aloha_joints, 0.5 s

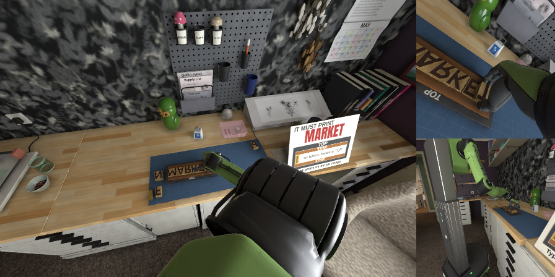R joints -13 28 97 -57 51, 402 -379 787, 0 0 -100, 79 -61 0, 45, tips 15 15 124, 23 75 125, 8 75 125, -10 43 56. Torso joints 798. Base. Head -48 50. Camera 102 -58 1549, 43 -48 -77, -74 -67 0
[-0.227, 0.494, 1.689, -0.987, 0.886, 0.47, 0.015, 0.015, 0.124, 0.023, 0.075, 0.125, 0.008, 0.075, 0.125, -0.010, 0.043, 0.056, 0.798, 0.000, 0.000, 0.000, -0.837, 0.871]

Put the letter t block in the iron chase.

[-0.224, 0.489, 1.693, -0.994, 0.881, 0.32, 0.016, 0.029, 0.123, 0.023, 0.068, 0.124, 0.007, 0.068, 0.122, -0.010, 0.043, 0.056, 0.798, 0.000, 0.000, 0.000, -0.837, 0.872]
